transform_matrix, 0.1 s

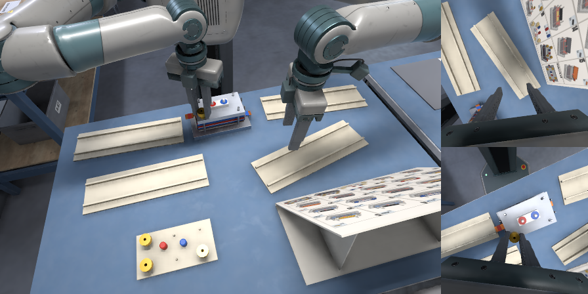R 394 17 113, 0 0 -100, 33 95 0, 27. L 497 251 129, 0 0 -100, 100 2 0, 68. Base. Camera 861 98 603, -57 -4 -82, 0 100 -5
right matrix: -0.946 0.325 -0.004 0.394 0.325 0.946 0.001 0.017 0.004 -0.001 -1.000 0.113; gripper: 0.027
left matrix: -0.017 1.000 -0.001 0.497 1.000 0.017 0.001 0.251 0.001 -0.001 -1.000 0.129; gripper: 0.068
base: 0.000 0.000 0.000

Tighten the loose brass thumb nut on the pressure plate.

right matrix: -0.939 0.343 -0.005 0.395 0.343 0.939 0.000 0.016 0.005 -0.002 -1.000 0.115; gripper: 0.037
